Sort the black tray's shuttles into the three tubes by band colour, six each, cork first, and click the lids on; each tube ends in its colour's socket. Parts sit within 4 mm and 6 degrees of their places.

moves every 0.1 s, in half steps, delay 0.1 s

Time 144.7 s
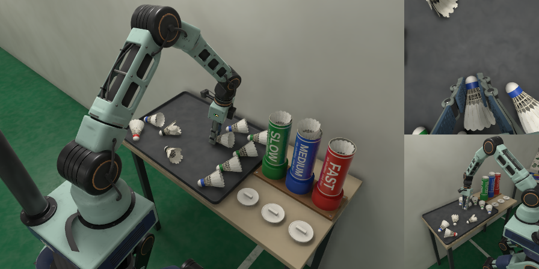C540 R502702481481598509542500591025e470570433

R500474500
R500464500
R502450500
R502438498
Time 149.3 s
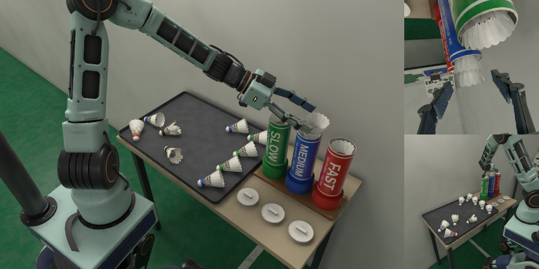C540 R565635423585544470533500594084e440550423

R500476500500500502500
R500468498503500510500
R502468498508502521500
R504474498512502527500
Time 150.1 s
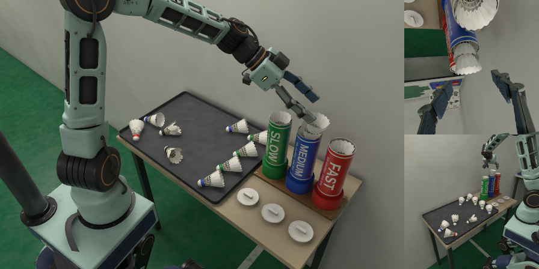C540 R566626423570567474535499594083e447543405

R506498497513502531460
R506498497513502531460
R506498495512500529460
R506498497512500527466
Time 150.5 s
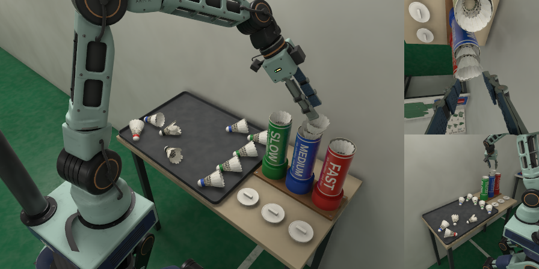C540 R568626422552583480537499593035e454544402

R506498497512502529500
R506498497512502529500
R506500497512502529500
R506500495514502529500
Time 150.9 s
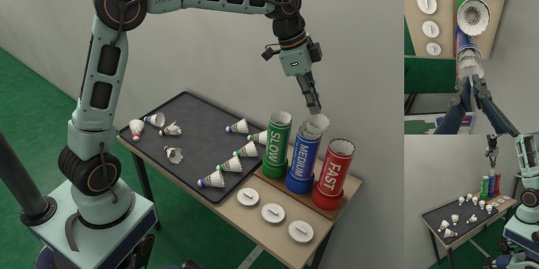C540 R569625421533593487538499592007e465548403

R506502497514502529500
R506510497512502529500
R506520499512502529500
R506532499510502525500
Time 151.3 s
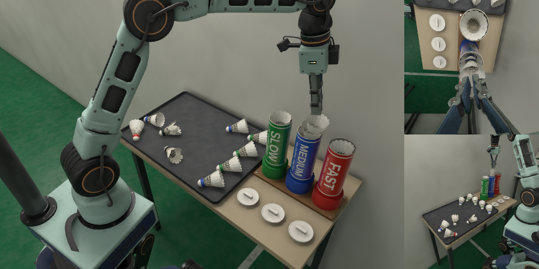C540 R570626420511599495540500592007e479555403

R504538498506502519500
R500536500
R500530498502500502500
R498518500
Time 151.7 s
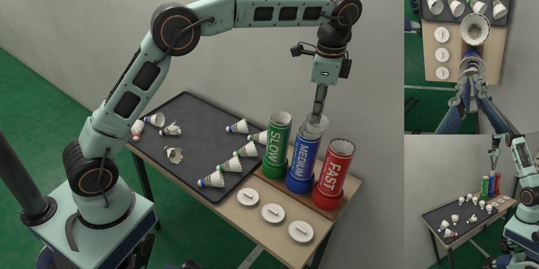C540 R571634420500600500541500591007e485560402

R500512500
R498512502
R496512504
R496512506
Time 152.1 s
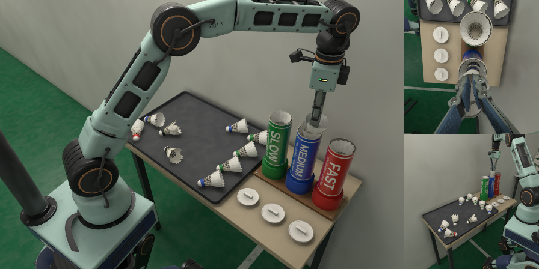C540 R570637420500600500541500591007e484560403

R493512507
hold
hold
hold
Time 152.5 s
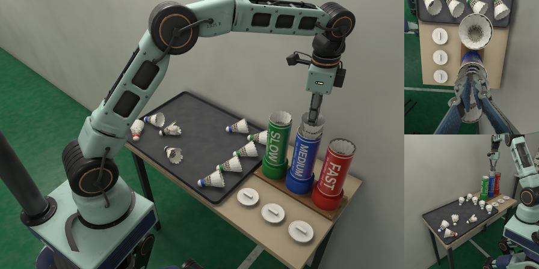C540 R569639422500600500541500591007e484559403

hold
hold
hold
hold
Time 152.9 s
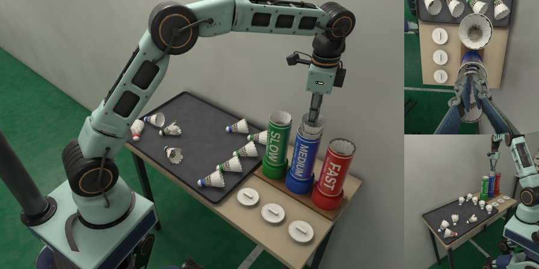C540 R569639421500600500541500591008e484560403

hold
hold
hold
hold
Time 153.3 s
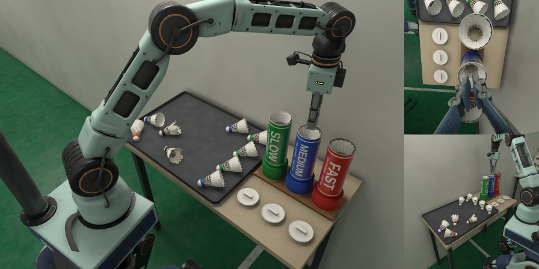C540 R569639421500600500541500591007e484560403

R502508502
R502516504
R500524504
R500526500
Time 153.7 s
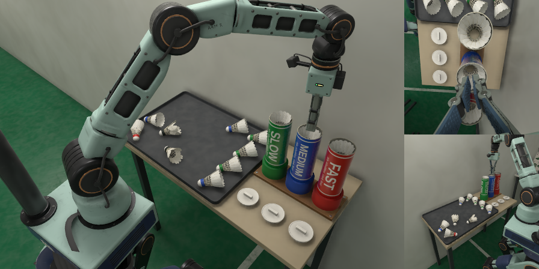C540 R570642422500600500541500591007e484560404

R500526500
R500526500
R498524500
R500520500
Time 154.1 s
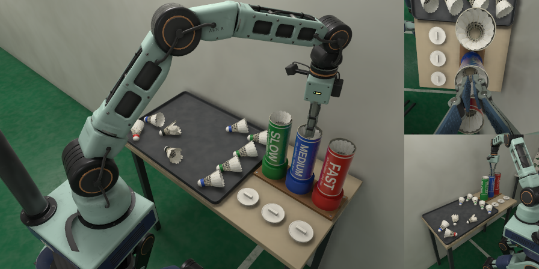C540 R570648422500600500541500591007e485561404

hold
hold
R500500500
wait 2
R500504500
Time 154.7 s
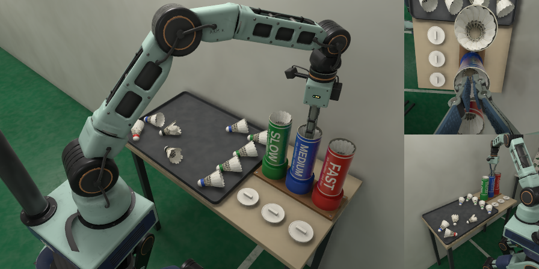C540 R570649422500600500541500591007e485561404

R500508500
R500510500
R500510500
R500512500
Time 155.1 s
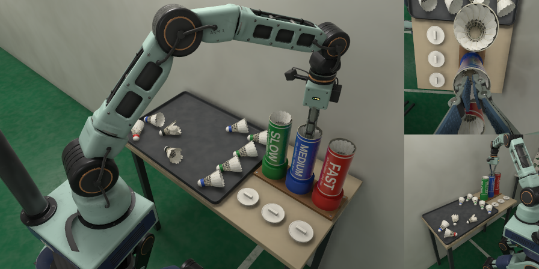C540 R570651422500600500541500591007e485561405

R500512500
R500512500
R500510500
R500508500
